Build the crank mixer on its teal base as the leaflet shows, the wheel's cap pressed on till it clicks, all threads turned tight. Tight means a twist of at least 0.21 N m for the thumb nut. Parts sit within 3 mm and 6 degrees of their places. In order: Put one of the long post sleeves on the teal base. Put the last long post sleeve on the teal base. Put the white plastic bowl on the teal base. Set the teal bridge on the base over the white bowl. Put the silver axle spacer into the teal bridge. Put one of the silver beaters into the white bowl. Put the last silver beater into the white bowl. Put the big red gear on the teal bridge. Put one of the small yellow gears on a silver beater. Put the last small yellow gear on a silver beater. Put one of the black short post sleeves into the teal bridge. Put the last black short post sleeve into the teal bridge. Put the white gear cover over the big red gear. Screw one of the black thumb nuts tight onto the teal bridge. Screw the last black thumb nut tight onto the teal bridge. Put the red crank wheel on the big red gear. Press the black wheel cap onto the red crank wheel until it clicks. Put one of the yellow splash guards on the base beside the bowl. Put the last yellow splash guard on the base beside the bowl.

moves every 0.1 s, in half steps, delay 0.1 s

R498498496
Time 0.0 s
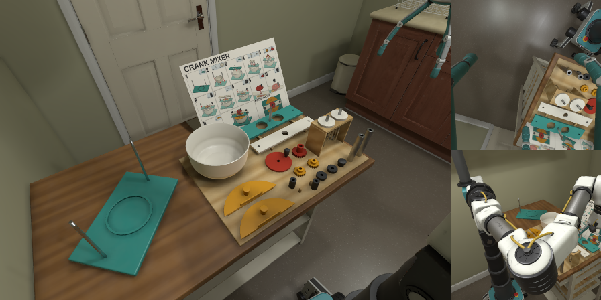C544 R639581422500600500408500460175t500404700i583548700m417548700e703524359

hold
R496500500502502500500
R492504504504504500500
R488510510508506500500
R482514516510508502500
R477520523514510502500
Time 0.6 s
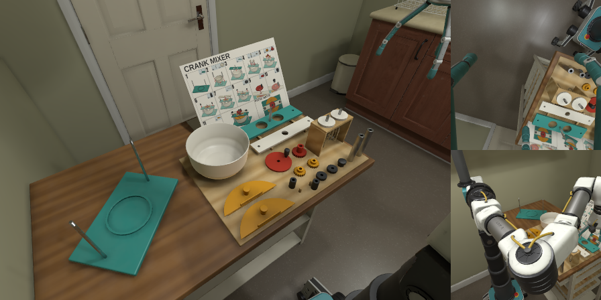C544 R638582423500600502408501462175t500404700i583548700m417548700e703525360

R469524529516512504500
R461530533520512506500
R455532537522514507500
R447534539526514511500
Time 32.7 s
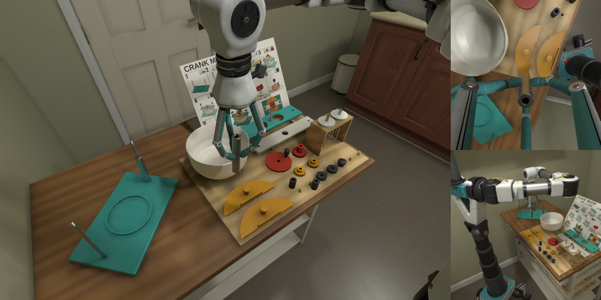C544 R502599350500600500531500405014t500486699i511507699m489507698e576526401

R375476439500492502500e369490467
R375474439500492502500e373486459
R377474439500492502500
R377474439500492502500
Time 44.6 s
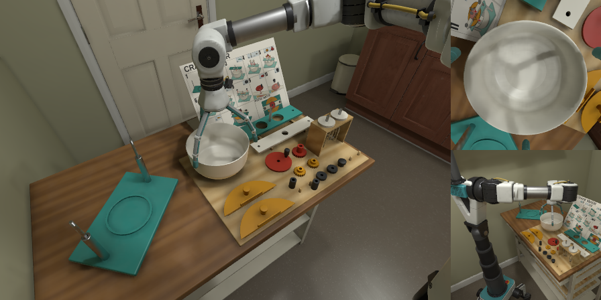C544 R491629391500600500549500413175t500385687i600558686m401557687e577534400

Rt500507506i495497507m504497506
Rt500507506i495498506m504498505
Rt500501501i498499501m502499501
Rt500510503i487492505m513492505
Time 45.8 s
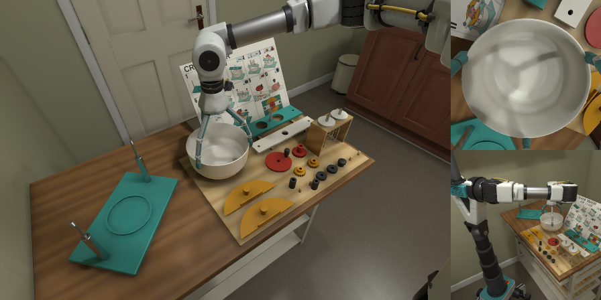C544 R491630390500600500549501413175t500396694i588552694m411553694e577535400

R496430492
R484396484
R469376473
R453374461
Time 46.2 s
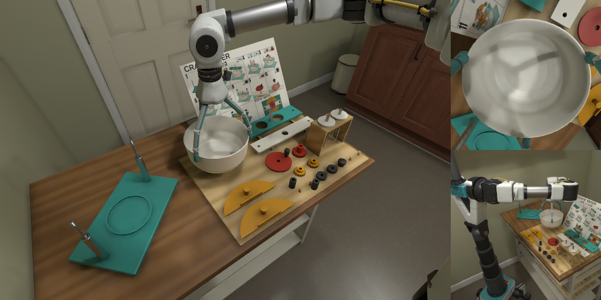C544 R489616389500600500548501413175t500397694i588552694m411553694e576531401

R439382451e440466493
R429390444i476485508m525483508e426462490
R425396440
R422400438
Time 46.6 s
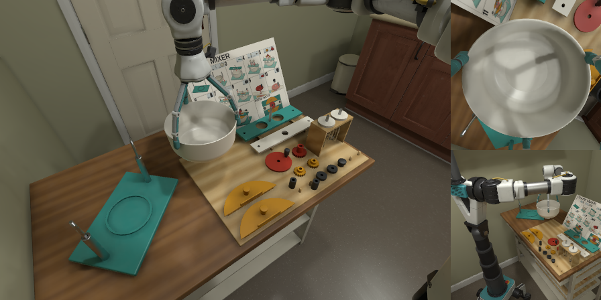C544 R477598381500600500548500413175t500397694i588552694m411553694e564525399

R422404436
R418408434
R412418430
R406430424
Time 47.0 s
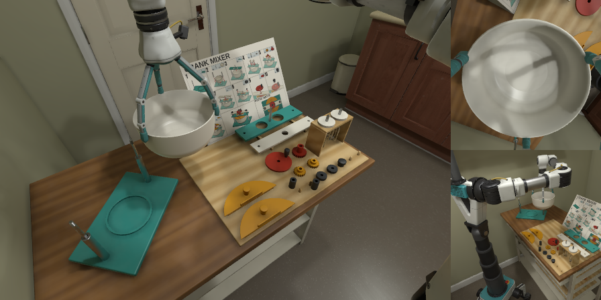C544 R465585372500600500548500413175t500397694i588552694m411553694e553521396

R400446420
R396462416
R394478417
R394490415
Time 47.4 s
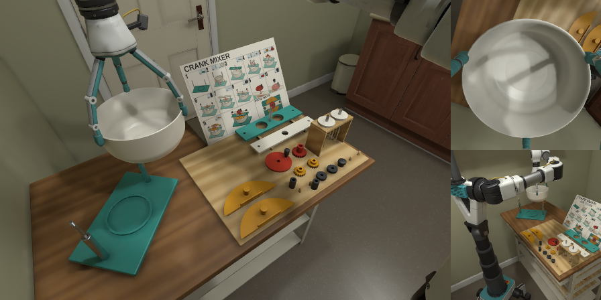C544 R448577360501600500548500413175t500397694i588552694m411553694e535516387

R398512418
R406538426
R427570442
R451598459
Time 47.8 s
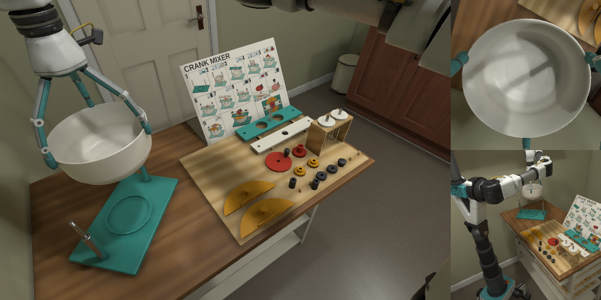C544 R429582346501600500549500413175t500397694i588552694m411553694e514518371

R475618477
R492628490
R500630496m524482508
R502630498
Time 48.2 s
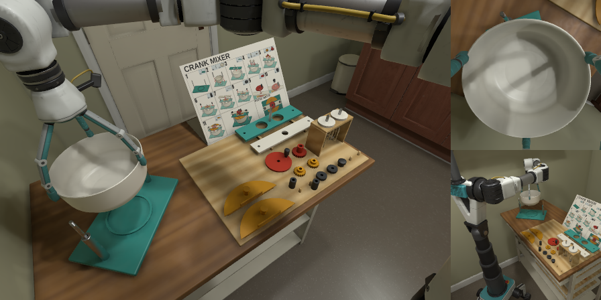C544 R426603344500600500548500413175t500397694i588552694m411552694e512528369

R502616496
R502594496
R502562496
R504532498
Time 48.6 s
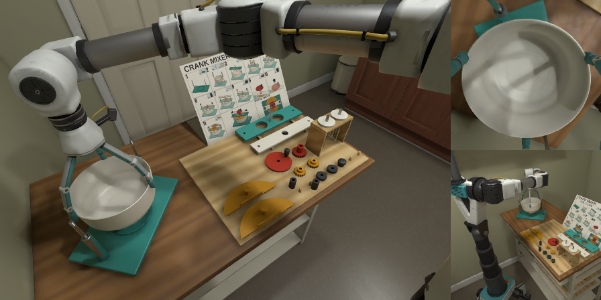C544 R426620344500600500549500413175t500396694i588552694m410552694e511536368

hold
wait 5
R502494496
hold
Rt499520506i477484507m525484508
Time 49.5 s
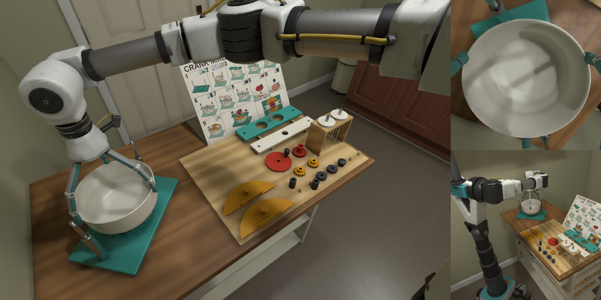C544 R426623344500600500549500413175t500396694i588552694m410552694e512538368

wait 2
R502498496t499521507
R500502496
R500506496
R498508496
R500510496t499521507m524483508
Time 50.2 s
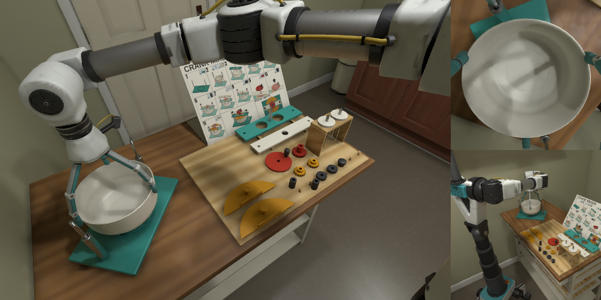C544 R426624344500600500549500413175t500396694i588551694m410552694e511539367

R500510496t499521507
R502510498t499521507
R502510498t499520506i479485507m523484508
R502510498t499509503i490493504m511493504
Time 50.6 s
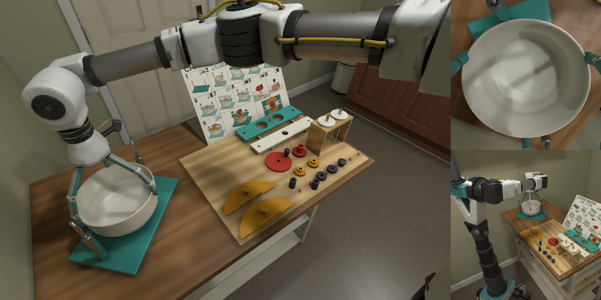C544 R426627344500600500549500413175t500396694i588551694m410552694e511540367

Rt500500499i500501500m500501500
R502502496t500499499i501501499m499501499
Rt500499499i501501499m499501499
Rt500498499i501500498m498500498
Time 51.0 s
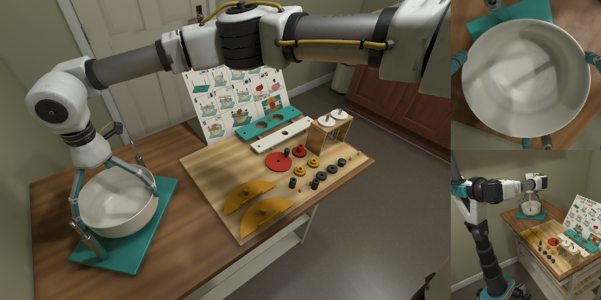C544 R426628344500600500549500413175t500394693i590553693m409553693e511540367

Rt500497498i503501498m497501498
Rt500492495i508504494m493503495
Ri508504495m493504495
Rt500494497i506503496
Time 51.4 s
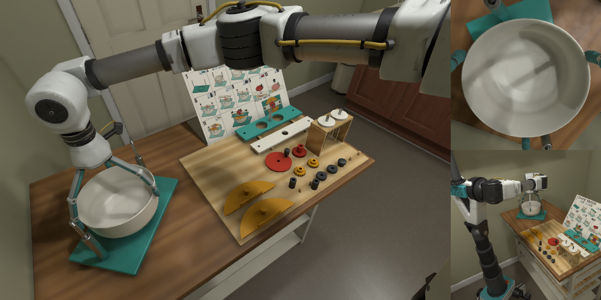C544 R426628344500600500549500413175t500388689i595555689m404555690e511540367

R502492498t500498499i503502499m497502498
R502470498t500499499i502501499
R500440498
R500402496e502448510
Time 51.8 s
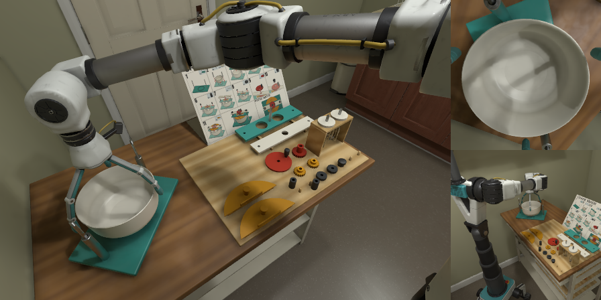C544 R426627344500600500549500413175t500385687i600558687m400558687e511540367

R502378496
R504370498
R512382506t500502502i498499502m503498503
R533416523t500507506i493496507m508495507
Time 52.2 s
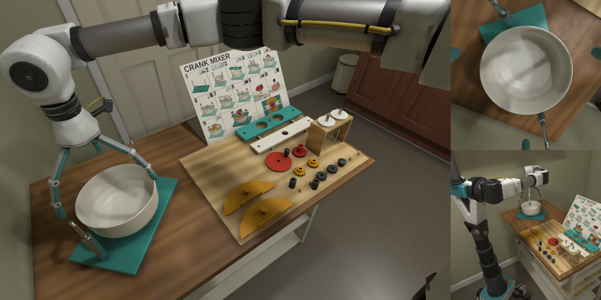C544 R426610344499600501549501413175t500385686i600558686m400558687e512530369

R555450543t500511508i491494508m511494509
R582480566500498498500t500512508i490494508m511494508
R598492580t500512508i489494508m511494507
R608500587t500511505i490494505m510494504
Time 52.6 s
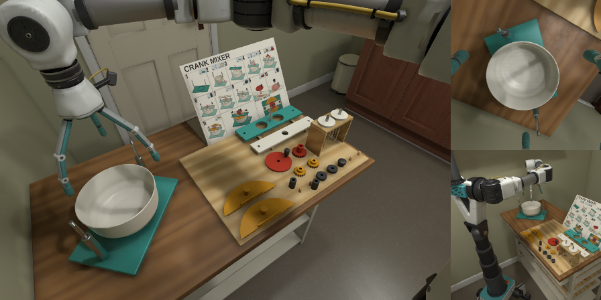C544 R433599350499600501549501413175t500395695i591553694m410552695e519525376

R612502587t500512502i490494503m510494502
R612502587500498500500t500513501i490494501m509495501
R610502587t500512500i490494500m510494500
R610504587t500512500i489494500m511494500
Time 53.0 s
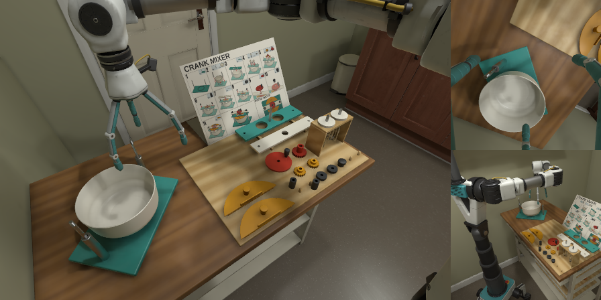C544 R451599365499600500549501413166t500411699i578545699m423544699e537526389

R610504587500498498500t500511500i490494500m510494500
R610508587t500511500i490494500m510494500e619502539
R608510585500498498500t500512500i490494500m510494500e615500531
R608514585500498498500t500511500i490494500m510494500e617500525
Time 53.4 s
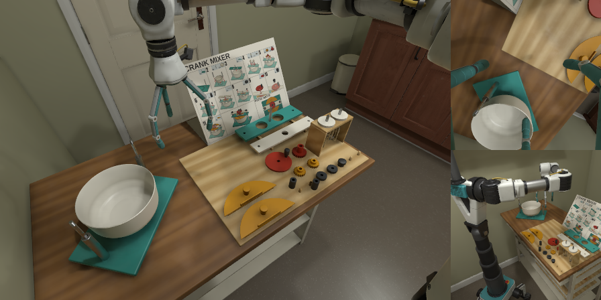C544 R472601382499600500551501414131t500428700i563536699m438536700e563526399

R608518585t500502500i496498500m503498500
R608522587t500510500i487492500m513493500
R608524587500498500500t500503500i497498500m502499500
R608528585t500508500i491495500m509495500
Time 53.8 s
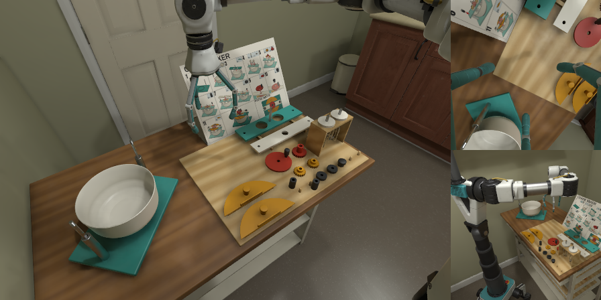C544 R488604394500600500551500414114t500436700i555532700m446531700e577527401

R608530585500498500500t500498500i503502500m496502500
R606534583
R606536583500498498500
R604538584
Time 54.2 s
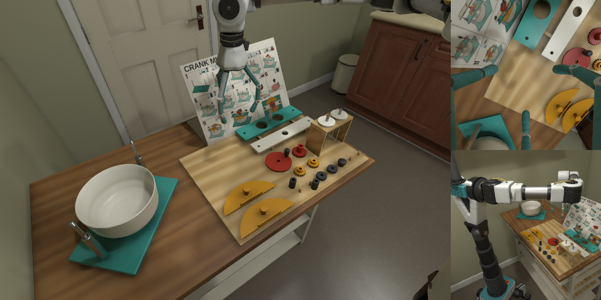C544 R508610411499600500552500415108t500439700i552530700m448530700e599528400

R606538585
R606538585502498500500
R606536583
R602536582
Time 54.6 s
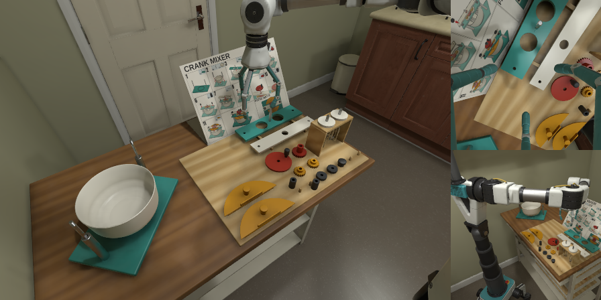C544 R524616423500600500553500415109t500439700i553530700m447530700e608528398

R594534574
R571536556500498500500
R547536535
R524526515
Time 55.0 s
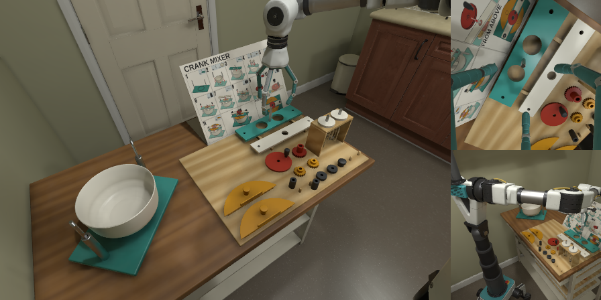C544 R541623437500600500554500416109t500439700i553530700m447530700e617528395

hold
hold
hold
hold
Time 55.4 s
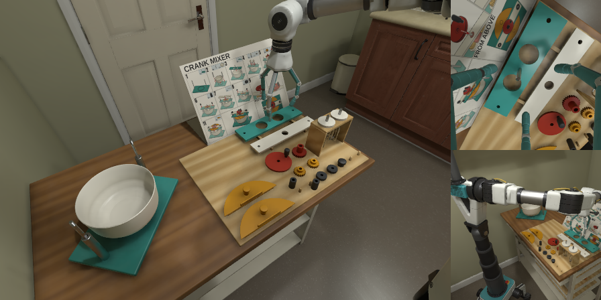C544 R543626439500600500554500416109t500439700i553530700m447530700e617528395

hold
hold
R498496496
hold
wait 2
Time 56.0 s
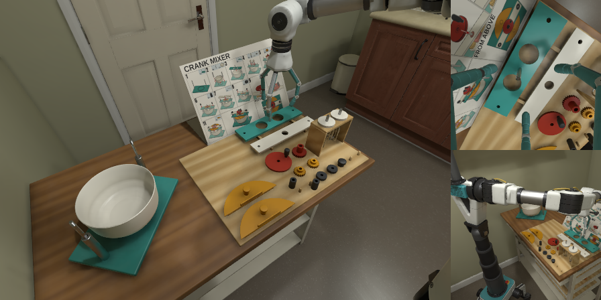C544 R542626438500600500554500416109t500439700i553530700m447530700e617528395

R500500498
R500520498
R500548498
R500578498
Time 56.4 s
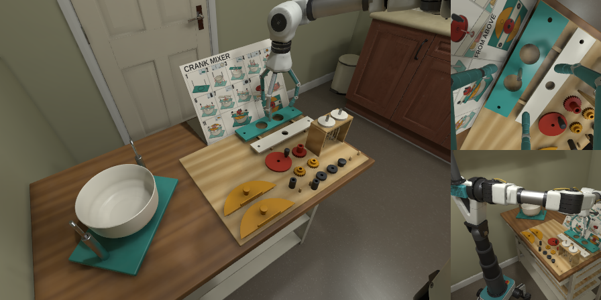C544 R542628439500600500554500416109t500439700i553530700m447530700e617528395

R500596498
R500594498
R502578498t500502500i498499500m502499500e468516509
R502548496t500508500i493496500m507496500
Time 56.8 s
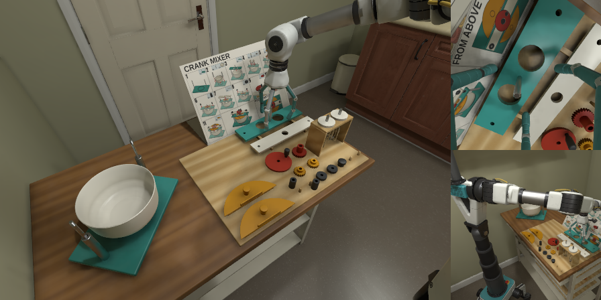C544 R542645439500600499554499416109t500439700i552530700m447530700e611533397

R502522498t500511500i490494500m510494500
Rt500511500i490494500m510494500
Rt500503500i496497500m504497500
Rt500510499i490492499m510493499
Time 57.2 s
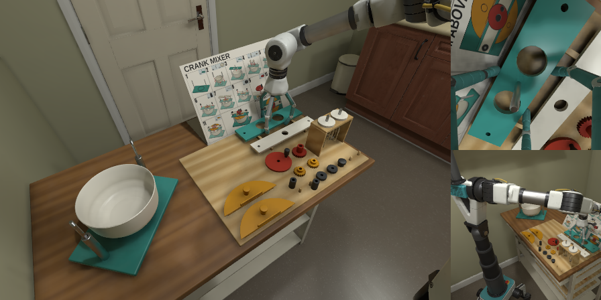C544 R542648439500600500554500416093t500446700i544527700m455527700e610533397

Rt500517498i482487498m517488498
Rt500518498i482486498m517487498
Rt500524497i484484497m515484497
Rt500522498i490483498m510484498
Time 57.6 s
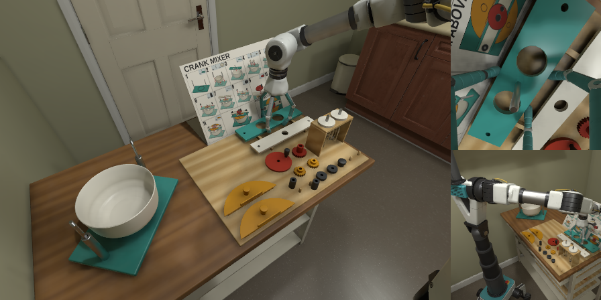C544 R542648439500600500554500416082t500446699i536526699m464526699e610533397

Ri491482498m509483498
R500496496i492481498m508482498
hold
Ri493481498m507482498
hold
R500484498i494481498m505482498
R500458496
R500424496i496481498m504482498
R500388496
R502364496
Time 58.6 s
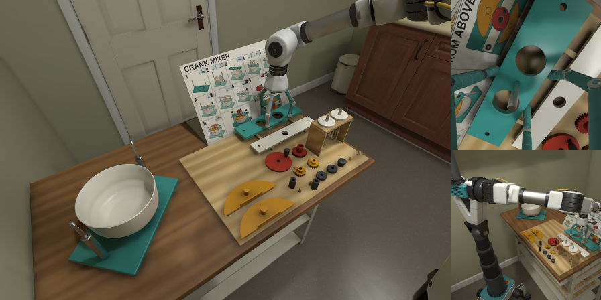C544 R542644439500600500554500416082t500445699i536524699m463524699e612531397

R502354496
R502352496
R500354494
R490366486500498500500
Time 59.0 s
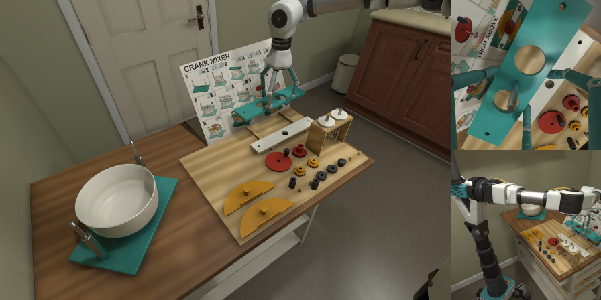C544 R542619439500600500554500416082t500444699i537523699m463523699e619527394

R473388473500496500500
R449420451500490498500
R424452430500484498500
R406476414500480500500
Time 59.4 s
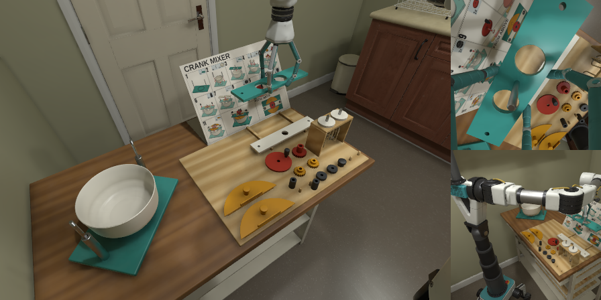C544 R539603436499600500556500417082t500444699i537523699m464523699e618526395

R398488404500478500500
R396492402500478500500e428500520
R396492402500480500500e422498520
R396492404500480502500
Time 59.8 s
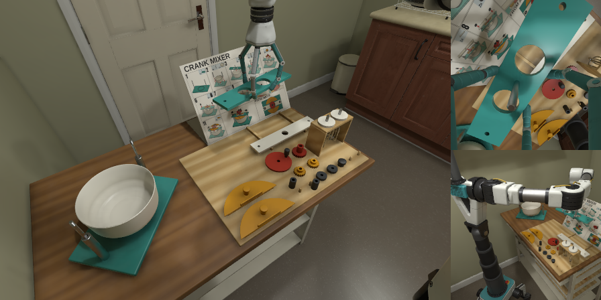C544 R522600422500600500565500424082t500444699i537523699m463523699e608526398

R396492402500478502500
R398492402500478502500
R396492402500478500500
R396492404500478502500
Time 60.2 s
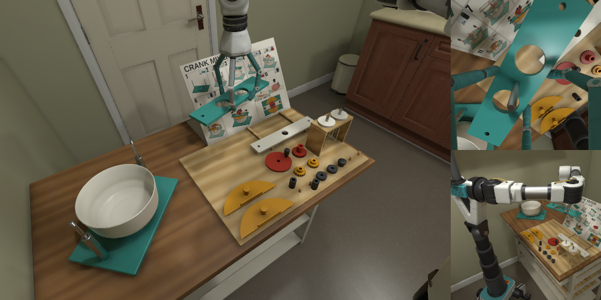C544 R504600407500600500574500433082t500444699i537523699m463523699e593526401

R396492404500478502500e392500497
R396492402500478502500e390498491
R396492402500480502500e386496485
R396494402500480502500
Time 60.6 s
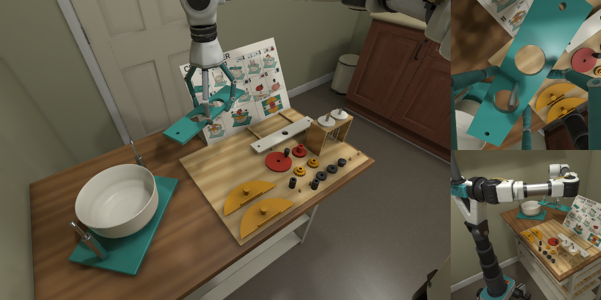C544 R484599390500600500583500444082t500444699i537523699m463523699e570526400

R398494404502480502500
R398492404502478502500
R398492404500478502500
R396492402500478502500
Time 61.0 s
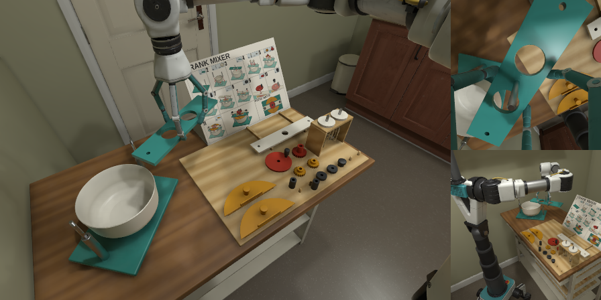C544 R468599376500600500588500453082t500444699i537523699m463523699e555526397

R396494402500478502500
R398492402500478502500
R398492404500478502500
R400492406500480502500
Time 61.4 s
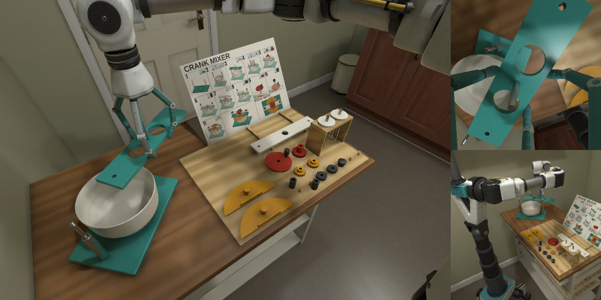C544 R448599359500600500594500466082t500444699i537523699m463523699e531527385

R404494410502480502500
R420500424502484502500
R445510445502488502500
R469514469
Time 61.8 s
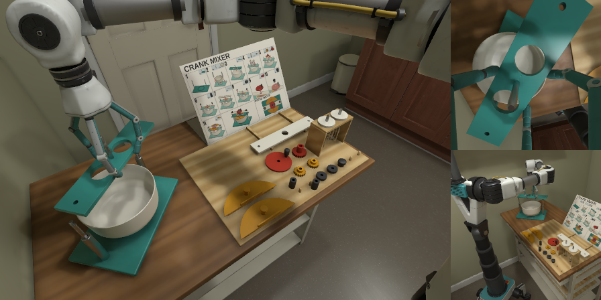C544 R432599345501600500597499477082t500444699i537523699m463523699e516527373

R490510486
R498502494
R502498496
hold
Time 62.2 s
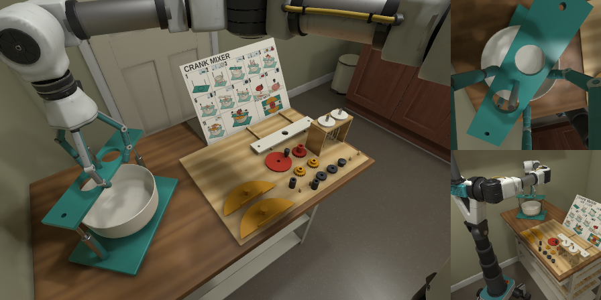C544 R430602343500600500598500478082t500444699i537523699m463523699e514528372

hold
hold
hold
R504494496
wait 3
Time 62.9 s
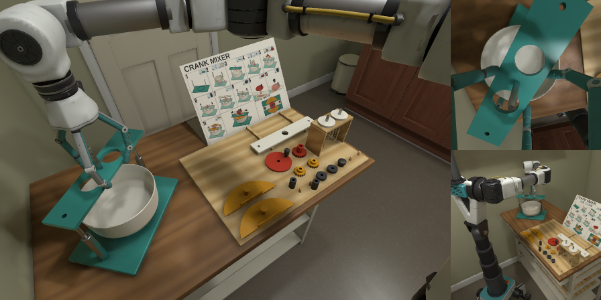C544 R430602343500600500598500478082t500444699i537523699m463523699e515528372

R502496498
R502500498
R502504498
R502508498
R502510498
R502510496
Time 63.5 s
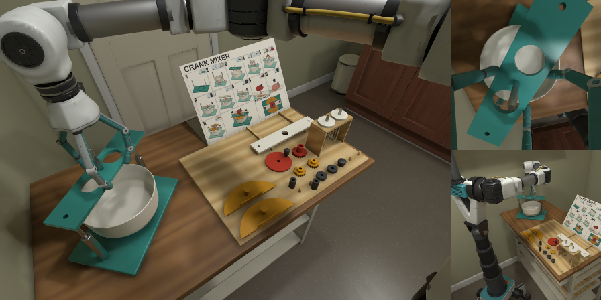C544 R430603343500600500598500478082t500444699i537523699m463523699e515529372

R502510496
R502508496
R502506496
hold
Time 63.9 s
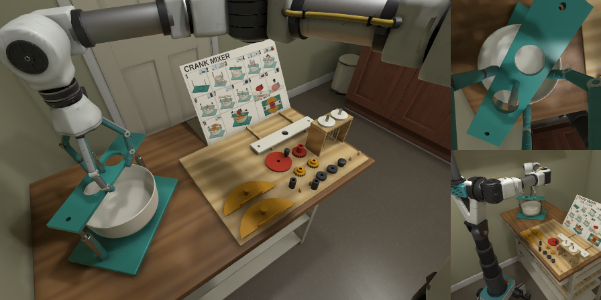C544 R430606343500600500598500478082t500444699i537523699m463523699e515530372

hold
hold
hold
R502512498
R500532498
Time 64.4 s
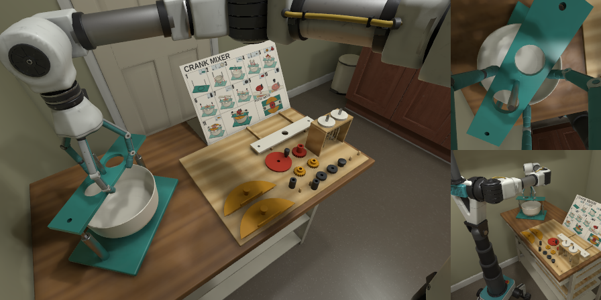C544 R430606343500600500598500478082t500444699i537523699m463523699e515530372

R502554498
R502564496
R502572498
R500556498t500523498i484491497m515491497
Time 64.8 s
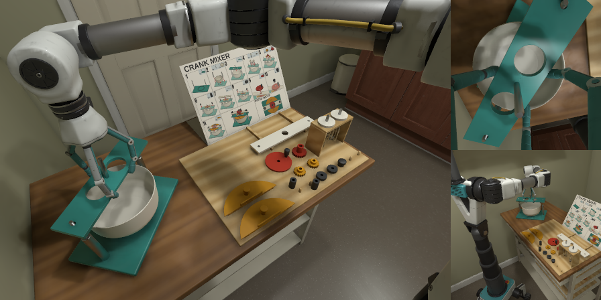C544 R430615343500600500598500479081t500445699i537522699m464522699e515536371

R500530498t500516499i492495498m508495499
R502514496t500503500i506502500m494502500
R502504496t500494501i520506501m481506501
Rt500492500i521507500m479507500
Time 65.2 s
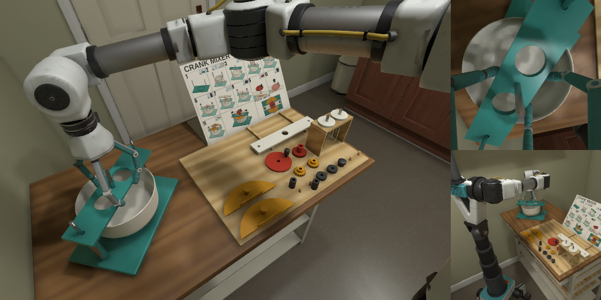C544 R430622343500600500598500478082t500445699i536525699m464525699e514538370

Rt500492500i517507499m482507499
Rt500497500i505503500m494503500
Ri500501500m500500501
Rt500501500i498499500
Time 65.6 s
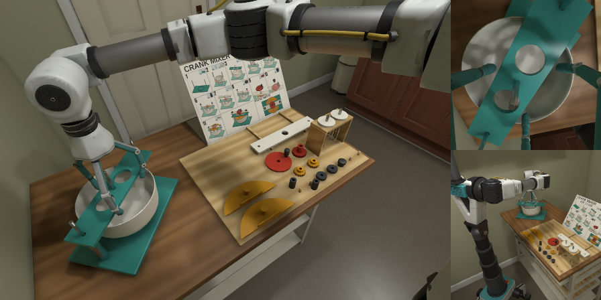C544 R430621343500600500598500478115t500437699i556532699m444532699e514538371

R502484498t500501500i498499500m502499500
R502460498
R502426498
R502394496
